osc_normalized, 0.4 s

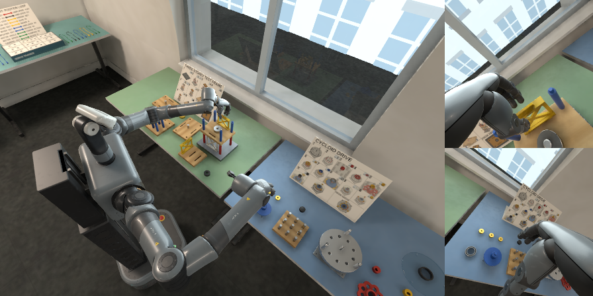R 539 -360 305, 0 0 -100, 100 0 0, 96, tips 17 -13 122, 29 106 123, 6 107 125, -18 107 121. L 717 199 247, 1 -3 -100, -97 -25 0, 32, tips 16 -22 124, 26 -71 124, 6 -71 124, -13 -42 60. Base. Camera 140 -670 1207, 35 52 -78, 85 -52 3

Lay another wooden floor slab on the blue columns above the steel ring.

[0.000, 0.000, 0.000, 0.000, 0.000, 0.000, -1.00, 0.000, 0.000, 0.000, 0.000, 0.000, 0.000, 0.000, 0.000, 0.000, 0.000, 0.000, 0.000, -0.184, 0.266, 0.227, 0.011, 0.005, 0.117, 0.26, 0.000, 0.000, 0.000, 0.000, 0.000, 0.000, 0.000, 0.000, 0.000, 0.002, 0.012, 0.036, 0.000, 0.000, 0.000]
